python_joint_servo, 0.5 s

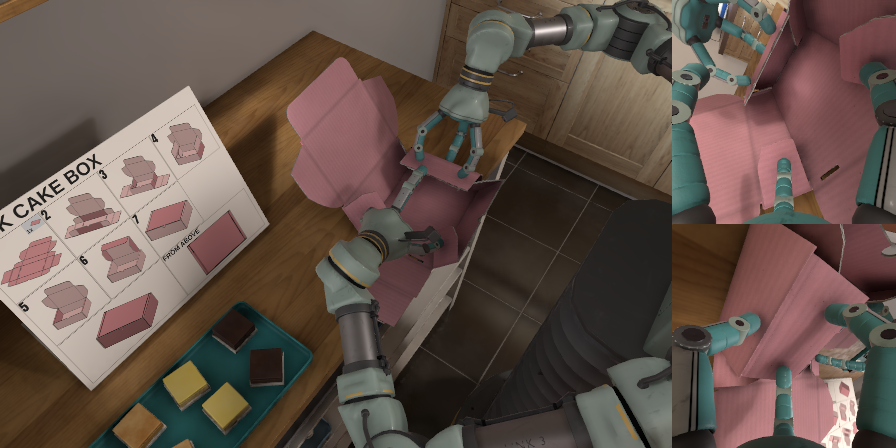R joints 87 38 -85 93 -100 87 112, 525 -103 940, -5 45 -89, -8 89 45, 73, tips 0 -34 147, 44 25 147, -44 25 146. L joints 51 43 -54 99 -80 58 169, 513 51 940, 9 -93 -35, -88 9 -46, 142, tips 0 80 147, 69 -40 147, -69 -40 147. Torso joints 328. Base. Camera 246 633 1686, 37 -50 -78, -80 -61 1
right.servo_j([1.519, 0.663, -1.484, 1.620, -1.740, 1.519, 1.947])
right.gripper.move(0.073)
right.move_thumb(0.000, -0.034, 0.147)
right.move_index(0.044, 0.025, 0.147)
right.move_middle(-0.044, 0.025, 0.146)
left.servo_j([0.893, 0.745, -0.945, 1.727, -1.400, 1.012, 2.953])
left.gripper.move(0.142)
left.move_thumb(0.000, 0.080, 0.147)
left.move_index(0.069, -0.040, 0.147)
left.move_middle(-0.069, -0.040, 0.147)
torso.move(0.328)
base.move(0.000, 0.000, 0.000)

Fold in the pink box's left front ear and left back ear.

right.servo_j([1.518, 0.662, -1.485, 1.620, -1.742, 1.518, 1.948])
right.gripper.move(0.074)
right.move_index(0.044, 0.024, 0.147)
right.move_middle(-0.043, 0.025, 0.147)
left.servo_j([0.891, 0.750, -0.880, 1.751, -1.332, 1.005, 2.945])
left.move_index(0.069, -0.040, 0.146)
left.move_middle(-0.069, -0.040, 0.146)
